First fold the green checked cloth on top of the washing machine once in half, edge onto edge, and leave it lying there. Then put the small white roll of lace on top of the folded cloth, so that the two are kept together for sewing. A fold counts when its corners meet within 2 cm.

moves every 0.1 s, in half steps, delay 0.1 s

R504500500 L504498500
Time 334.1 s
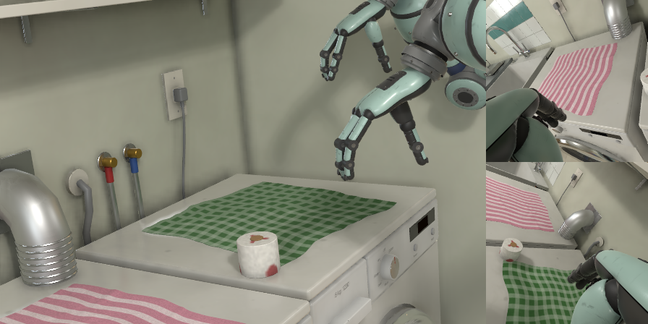C513 R550547613500600500402500482096t515488623i521606624m504606625r487607622e617564644 L541567506500600501598500519096t515512623i521394624m504394625r487393622e594518432

R484502479t500503501i500497501m500496500r500496500e482476510
R452508446500504500500t500506502m500498500e466444525 L503498501
R431512424t500518504i500490503m500495501e448426526
R426518420499506503500t500501500i500499500m500499500e432448496
R426518420499506503500t500497499m500499500
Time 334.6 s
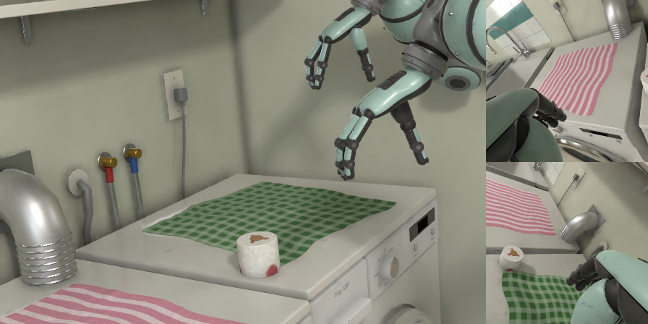C513 R539549602501600501401501484088t515498626i521600626m504603626r488603622e613555648 L541567506500600500598500519096t515512623i521394624m504394625r487393622e594518432

R427516417498506501500
R426514415499506503500i500504499
R428516414499506503500
R428516414499506503500
R426516415499506503500
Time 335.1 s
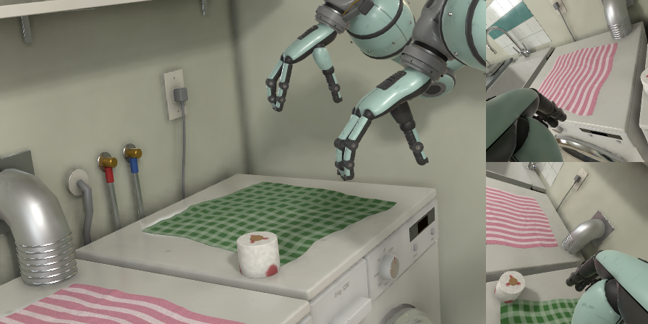C513 R519554581501600501400501491095t515492624i521601626m504602626r487603622e594554634 L541567506500600500598500519096t515512623i521394624m504394625r487393622e594518432

R427514417499506503500
R428516414499506503500
R433514420499506503500
R441512430
R462506452499502503500
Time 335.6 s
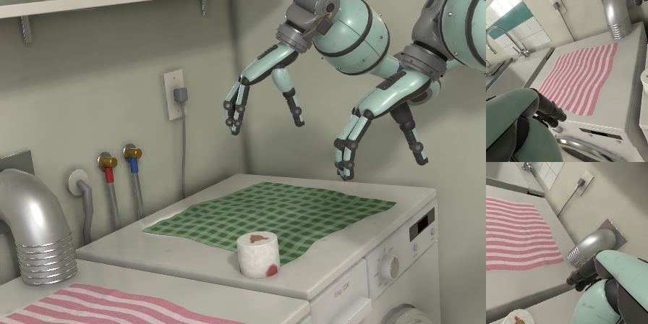C513 R499559560501600500400501497096t515492624i521602625m504602626r487603622e579553612 L541567506500600500598500519096t515512623i521394624m504394625r487393622e594518432

R486502478
hold
hold
hold
R502498499
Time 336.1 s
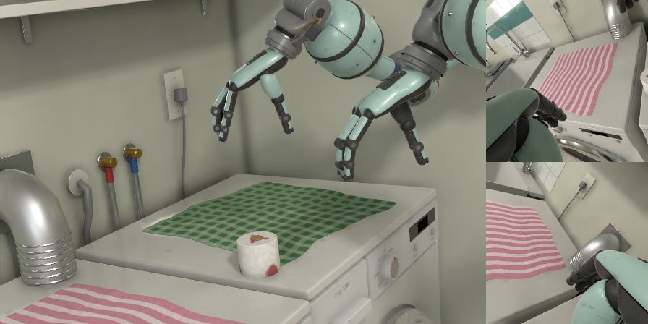C513 R496560556500600500400500497096t515492624i521602625m504602626r487603622e576552605 L541567506500600500598500519096t515512623i521394624m504394625r487393622e594518432

R502500499
R502506499e492502482 L503506501e499514503
R504518500e490514482 L504518503e499526503
R504532500e490528482 L505534502e499540503
R504544500e491538484 L504546500e499550503
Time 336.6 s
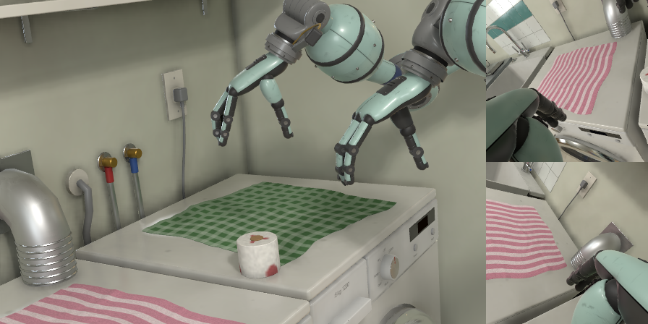C513 R496563556500600500400500497096t515492624i521602625m504602626r487603622e576553605 L541570506500600501598500519096t515512623i521394624m504394625r487393622e594520432

R503552501e494542485 L502552499e499556503
R503550501e494540485 L503548501e500554504
R504538503e491534484 L504538503e498546505
R505532502e490532482 L504534503e497542504
R504532500e490532482 L503534501e497544504
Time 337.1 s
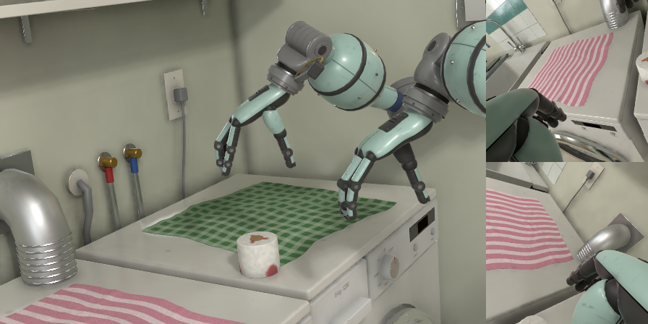C513 R495575556500600500400500497096t515492624i521602625m504602626r487603622e577565605 L541582506500600500598500519096t515512623i521394624m504394625r487393622e594532432

R503536501e491532484 L503536501e499544503
R503538501e492532486 L503538501e499544503
R503538501e492534486 L504538500e499544503
R504536500e491534484 L503536501e499546503
R504534500e491532484 L503536501e497544504
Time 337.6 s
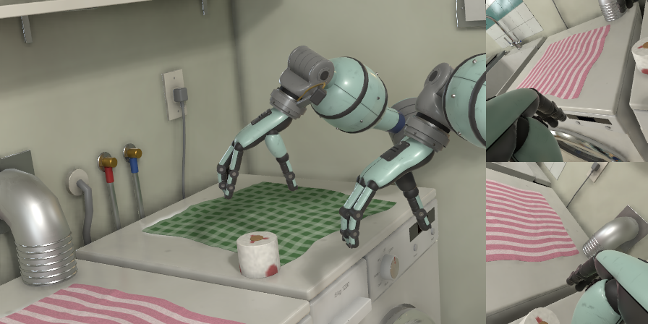C513 R495586556500600500400500497096t515492624i521602625m504602626r487603622e577576605 L541593506500600500598500519096t515512623i521394624m504394625r487393622e594542432

R504534500e491532484 L503534501e497542504
R503530501e490530485 L504532500e497540504
R503522501e489524483 L503522501e497534504
Re490510485
R504498500500500500500 L504498503
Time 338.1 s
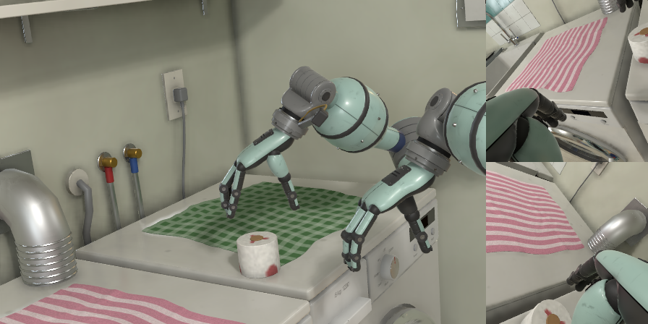C513 R495594556500600500400500497096t515492624i521602625m504602626r487603622e576585605 L541601506500600501598500519096t515512623i521394624m504394625r487393622e594552432

L505498502
hold
R503502501
R499508503
R489532506500502500500
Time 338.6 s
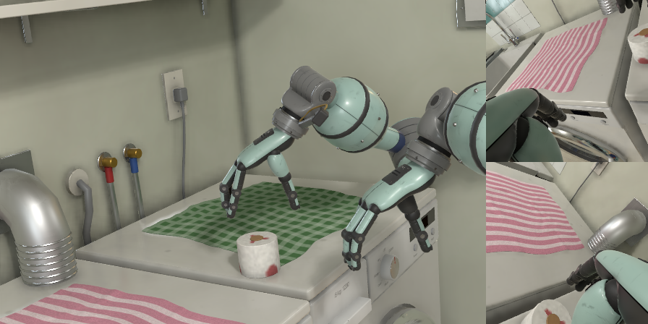C513 R495594556500600500400500497096t515492624i521602625m504602626r487603622e576585605 L541600506500600501598500519096t515512623i521394624m504394625r487393622e594552432

R482558508
R488572507
R497570504
R504560500
R504546500
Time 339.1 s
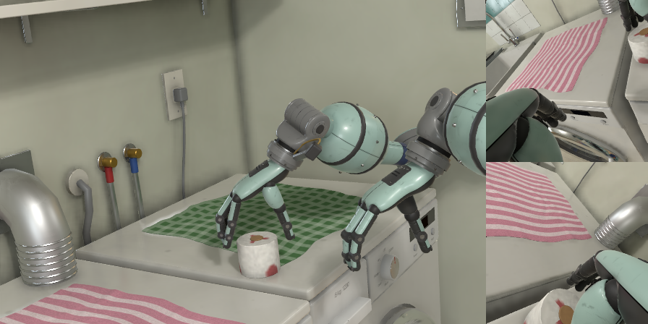C513 R492609557500600500400500498096t515492624i521602625m504602626r487603622e579590605 L541600506500600500598500519096t515512623i521394624m504394625r487393622e594552432

R504524500
hold
R503498501
Rt500503500m500498500r500498500
Rt500506500i500497500m500496500r500495500
Rt500506500m500496500
Rt500506500i500496500m500495500r500495500
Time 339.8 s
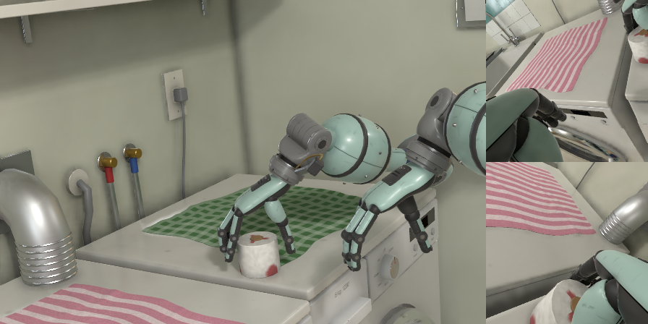C513 R492614557500600500400500498089t515496624i521600626m504600625r488599622e581593605 L541600506500600500598500519096t515512623i521394624m504394625r487393622e594552432

Rt500506500i500496500m500495500r500495500
Rt500506500i500496500m500495500r500495500
Rt500506500i500496500m500495500r500495500
Rt500506500i500496500m500495500r500495500
Rt500506500i500496500m500495500r500495500
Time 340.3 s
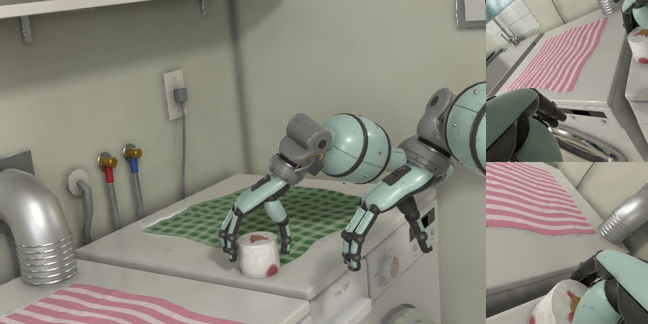C513 R492613557500600500400500498075t515504624i521594626m504593625r488593622e581593605 L541600506500600500598500519096t515512623i521394624m504394625r487393622e594552432

Rt500505500i500496500m500495500r500495500
Rt500500501i500496500m500500499r500495500
Ri500496500r500495500
Ri500496500m500501500r500495500
Rt500505500i500499500m500498501r499500500
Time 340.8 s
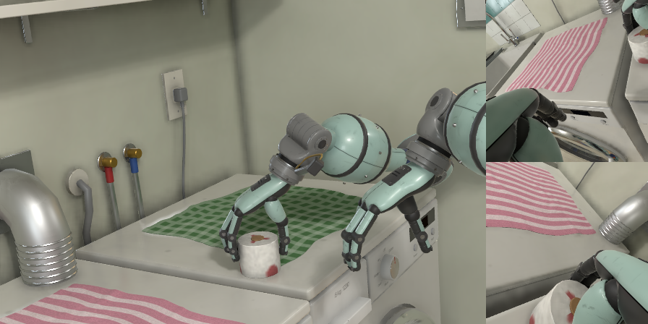C513 R492613557500600500400500498069t515506625i521589626m504590625r488585622e581593605 L541600506500600500598500519096t515512623i521394624m504394625r487393622e594552432

Rt500513499i500497500m500496500r500502500
Rt501520498i500493500m500494500
Ri500491500
Ri500489500m500492499r500499500
Rr500498500
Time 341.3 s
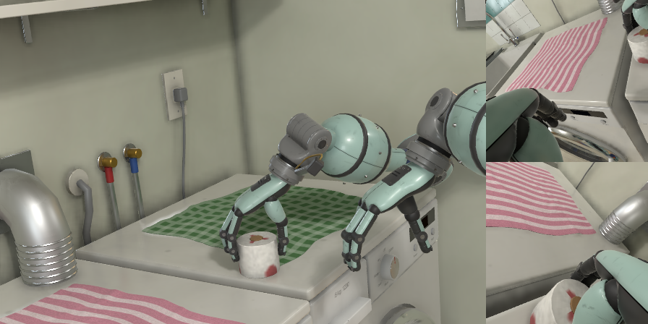C513 R492614557500600500400500498065t516510625i521589625m504591625r488585622e581593605 L541600506500600500598500519096t515512623i521394624m504394625r487393622e594552432

hold
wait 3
R505496502
hold
R505496502
hold
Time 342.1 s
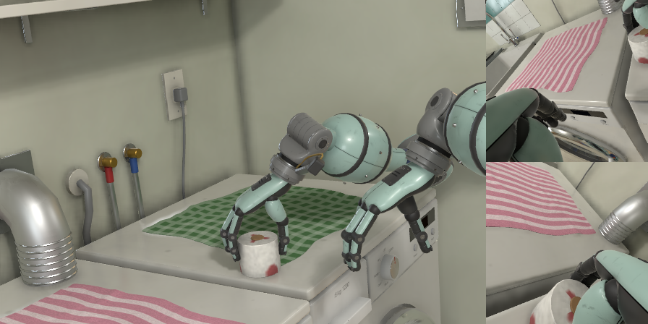C513 R493613557500600500400500498065t516509625i521589625m504590625r487584622e581593605 L541601506500600500598500519096t515512623i521394624m504394625r487393622e594552432

hold
R493476508
R480456518500502500500
R457456533500504500500
R438472545500504500500
R430486552500506500500
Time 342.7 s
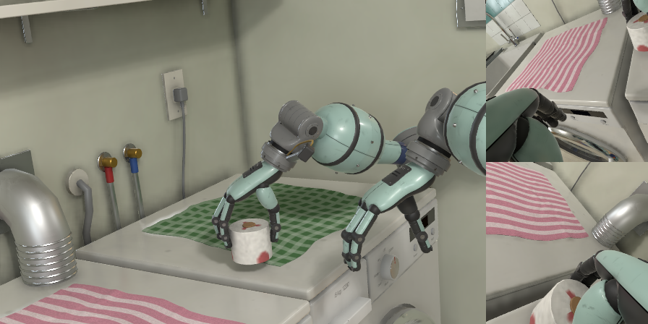C513 R488607561500600500400500500065t516509625i521589625m504590625r487584622e578589605 L541600506500600500598500519096t515512623i521394624m504394625r487393622e594552432

R430498555500506500500
R433512553500506500500
R438522550
R459536534
R481540520t499517498
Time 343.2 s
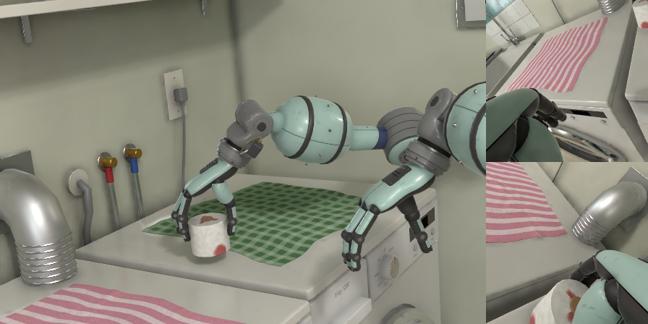C513 R467609576501600500400501504065t516509625i521589625m504590625r487584622e571577599 L541601506500600500598500519096t515512623i521394624m504394625r487393622e594552432

R497530506
hold
Ri499490500r500498500
hold
Rt500513499i499493500m501495500
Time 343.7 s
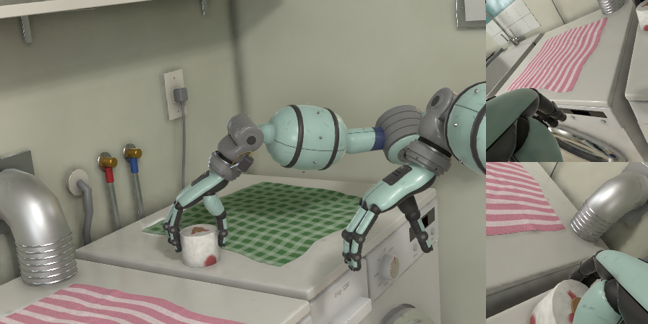C513 R465613577500600500400500504065t515509624i521588625m504589625r487584622e571578598 L541600506500600500598500519096t515512623i521394624m504394625r487393622e594552432

Rt500505500i500498500m500498500r501500500
Rt501500500i501500500m500501500r500501500
Rt500499500i500501500
Ri500501500m500501500r500502500
Rt500499500i500501500m500501500r500502500
Rt500497500i500503500m500503500r500504500
Rt500491500i500506500m500506500r500509500
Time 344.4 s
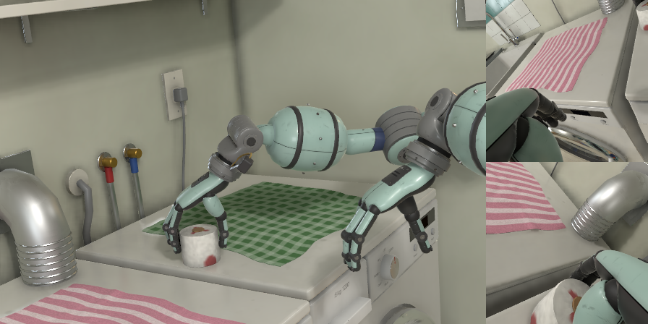C513 R465614577501600500400501504070t515506624i521591625m504592625r488587622e571578598 L541601506500600500598500519096t515512623i521394624m504394625r487393622e594552432

Rt500489500i500509500m500509500r500512500
hold
Ri500502500m500503500
Rm500499500
R505492502 L502498504500502500500t500499501i500501501m500502500r500502500
R505472502 L496494518500512500500t500495501i500505501m500505500r500505500
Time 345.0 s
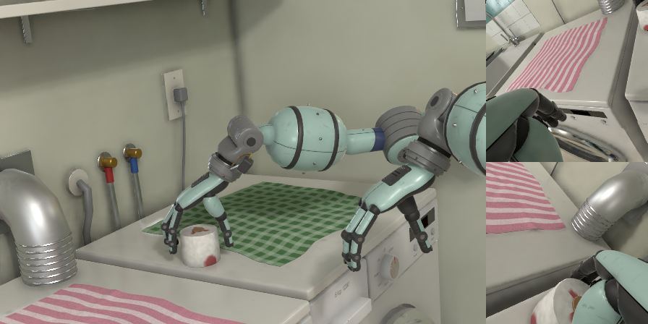C513 R465614577501600500400501504089t515495624i521598625m504600625r487598622e571578598 L541601506500600500598500519096t515512623i521394624m504394625r487393622e594552432

R506450503 L487490535500526500500t500492501i500508501m500508500r500508500
R507434505500502500500 L483490544500532500500t500490501i500510501m500510500r500510500
R508432511t500502500i500498500m500498500r500499500 L483492548500532500500t500489500i500510500m500511500r500511500
R510446531500504500500t500506500i500494500m500494500r500495500 L483494548500532500500t500489500i500510500m500511500r500511500
R514464554500506500500t500509500i500491500m500491500r500492500 L481494549500532500500t500489500i500510500m500511500r500511500
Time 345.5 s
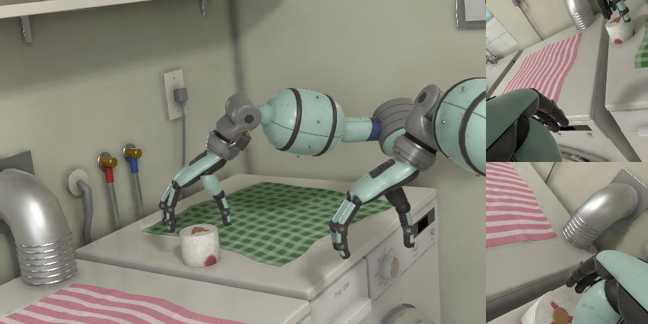C513 R466601579500600500400500505086t515496624i521597625m504598625r487598622e569573601 L537599516501600500600499495076t515499624i521408626m504407625r488407622e591551437

R517486577498508501500t500510500i500490500m500489500r500489500 L481496549500532500500t500489500i500511500m500511500r500511500e488498532
R520504590498508501500t500505500i500495500m500495500r500495500 L480496552500532500500t500489500i500511500m500511500r500511500
R520522599500510500500t500505500i500495500m500495500r500495500 L480498552500532500500t500489500i500511500m500511500r500511500
R521534596500510500500i500498500m500499500r500497500 L481500554500532500500i500504500m500502500r500505500
R519546588500508500500t501515500i500491500m500496500 L479500553500532500500t500502500m500501500r500501500
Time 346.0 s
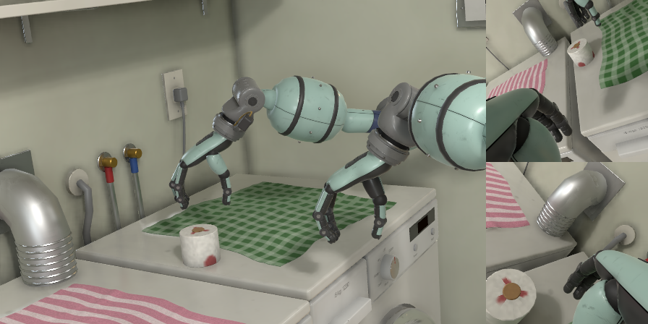C513 R469600598500600500401500512066t515506624i521587625m504587625r488588622e573574611 L531598527501600499595499469047t515484624i521423626m504422625r488422622e589550444

R515552576500506500500t500501500i500499500m500498500 L480502554500532500500t500501500i500502500m500502500r500502500
R513556557500506500500t500508500i500495500m500496500e503504505 L479506557500532500500t500501500i500501500m500501500
R511554537t499495500i500503500m500500501 L479506557500532500500t501484497i500509498m500504499
R509546520m500501500 L479510557500532500500t500499500i500501500m500501500
R507534508500502500500t500495500m500501500 L479510557500532500500t500497500i500502500
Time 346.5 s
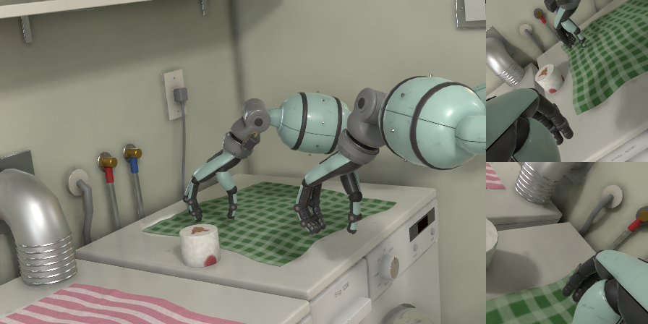C513 R471613615500600500402500517053t515514625i521581625m504583625r488585622e579579620 L525600542501600498582498442039t515480624i521427625m504425625r488426622e586552457

R506526499i500502500 L481512556500530500500t499505501i500497501m500501500
R506518499 L482510551500526500500m500501500
R506510499 L492506532500516500500
hold
hold
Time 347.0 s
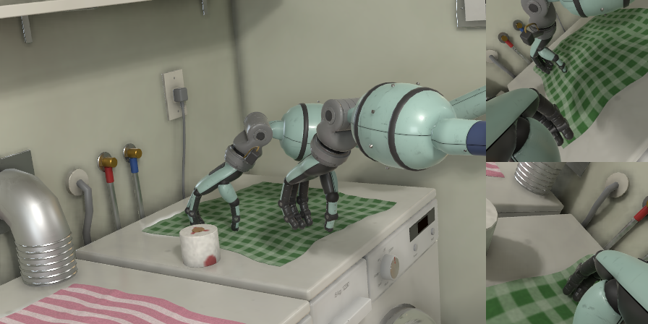C513 R471619616499600500402499518059t515510625i521584625m504584625r488585622e580581619 L519603555502600497566497425037t515479624i521427626m504427625r488426622e585554473

hold
Rm500501501
hold
Ri500501500
L505498502
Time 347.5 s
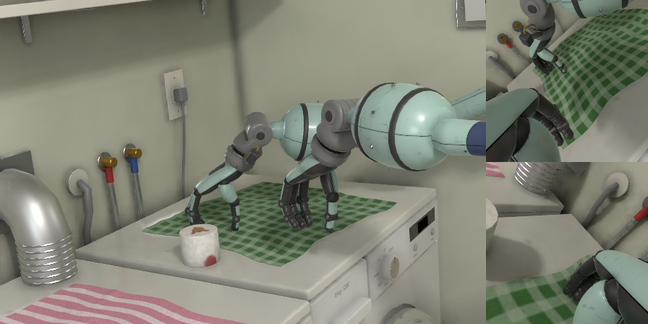C513 R471619616499600500402499518059t515510625i521584625m504584625r488585622e580581619 L519603555501600498566497425037t515479624i521427626m504427625r488426622e585555472

Rt501499500
Rm501501501
L503498501
hold
R512508498
R525508495499496498500
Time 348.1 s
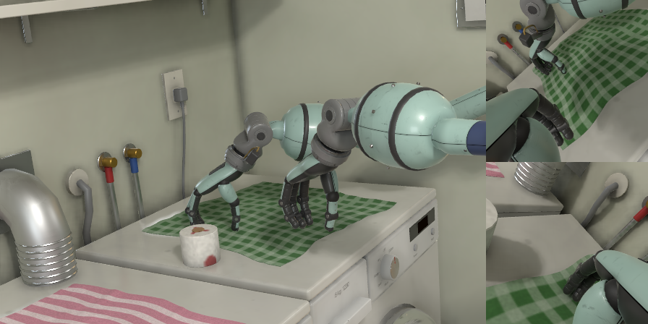C513 R471619616499600500402499518060t515509624i521585625m504584625r488585622e580581619 L519602555501600498566497425037t515479624i521427626m504427625r488426622e585555472

R539508492499494498500m500501500
R550508491499492498500
R555508488499490498500
R555508488499490498500m500499500
R555508488499490498500
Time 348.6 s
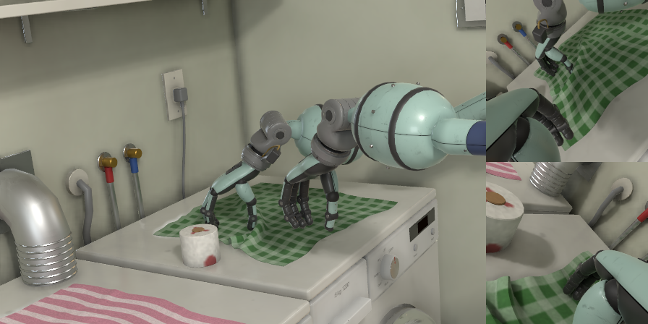C513 R481619614499600501401499512060t515510624i521585625m504586625r488585622e587586626 L519602555502600498566497425037t515479624i521427626m504427625r488426622e585555472

R551508488497492499500
R537506493499494498500t500498500m500499500
R521508497
Rt500497500m500499500
hold
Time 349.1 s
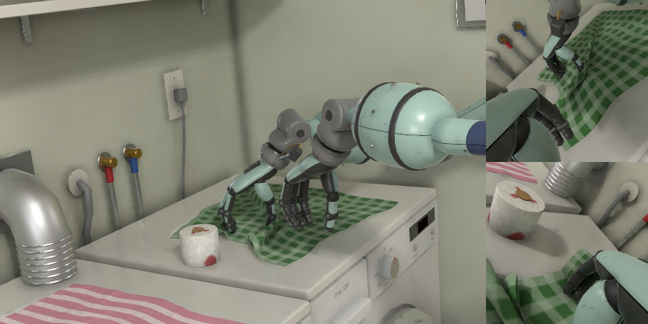C513 R489619611499600501400499506060t515510624i521585625m504585625r488585622e594589632 L519603555502600498566497425037t515479624i521427626m504427625r488426622e585555472

hold
hold
Rm499499501 L478516514504494503500
Ri500499500 L453536526505488504500
R504506500 L449556528505488504500
Rm500498500 L463562520503492505500
